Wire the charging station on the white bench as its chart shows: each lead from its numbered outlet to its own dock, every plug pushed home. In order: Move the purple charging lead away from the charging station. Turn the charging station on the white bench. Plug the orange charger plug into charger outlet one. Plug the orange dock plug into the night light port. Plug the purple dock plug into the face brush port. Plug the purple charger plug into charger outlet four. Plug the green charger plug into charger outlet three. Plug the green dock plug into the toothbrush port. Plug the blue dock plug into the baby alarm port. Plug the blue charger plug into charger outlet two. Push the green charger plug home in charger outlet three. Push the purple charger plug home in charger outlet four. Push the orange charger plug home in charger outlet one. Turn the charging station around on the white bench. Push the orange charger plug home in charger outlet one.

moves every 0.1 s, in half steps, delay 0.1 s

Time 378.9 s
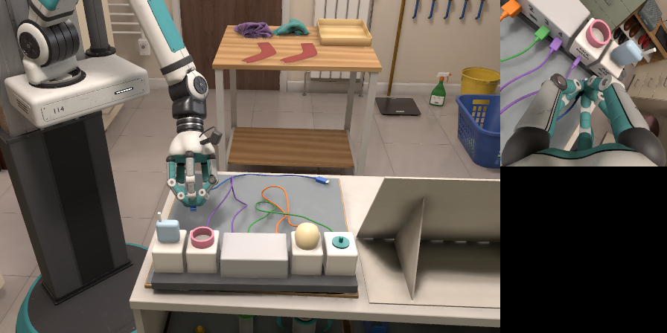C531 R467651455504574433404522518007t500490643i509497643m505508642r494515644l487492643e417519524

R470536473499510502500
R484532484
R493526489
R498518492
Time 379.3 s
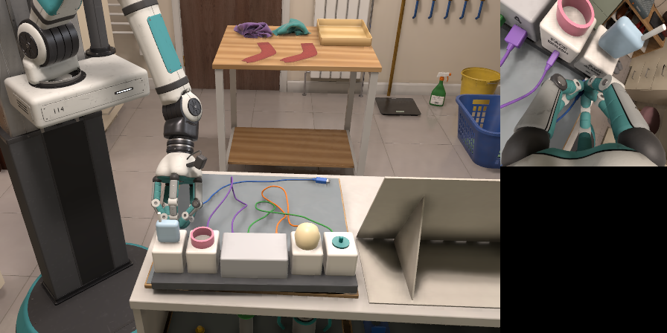C531 R460660449497573432406521527007t500490643i509497643m505508642r494515644l487492643e421524518

R499510495
hold
hold
hold
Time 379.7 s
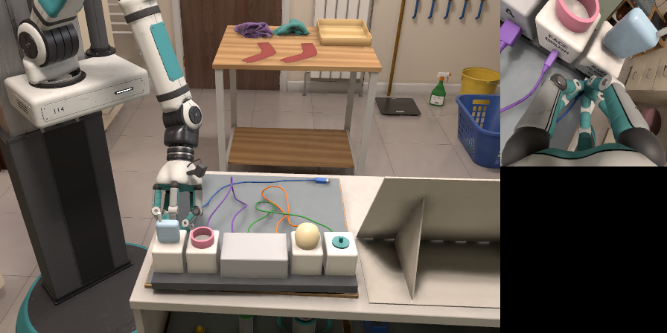C531 R460663447497573432406521527007t500490643i509497643m505508642r494515644l487492643e423526516

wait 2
R498496499
R498494496
R497494493
R497496493
R497498493
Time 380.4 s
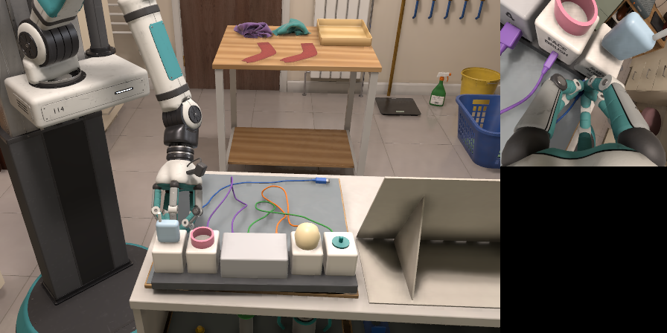C531 R460662447497573432406521526007t500490643i509497643m505508642r494515644l487492643e422526516

R497498493
R497498493
hold
R497498498
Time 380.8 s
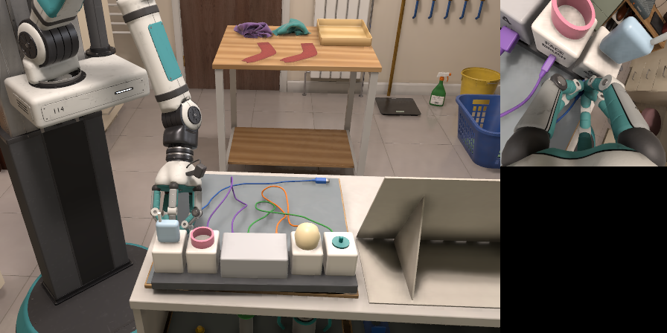C531 R460662445497573432406521526007t500490643i509497643m505508642r494515644l487492643e422526515

hold
hold
hold
hold
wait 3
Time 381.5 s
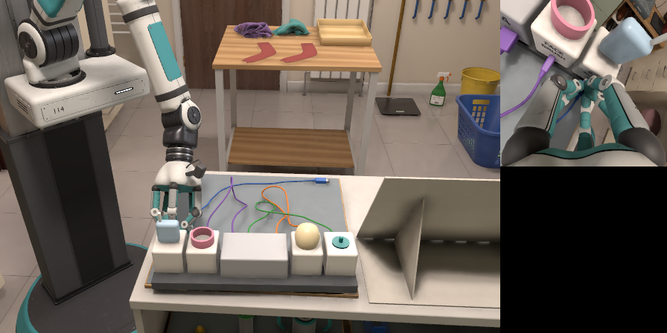C531 R460662445497573432406521526007t500490643i509497643m505508642r494515644l487492643e422526515

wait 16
R498498496
hold
R496500495
R497500493
hold
R498498492
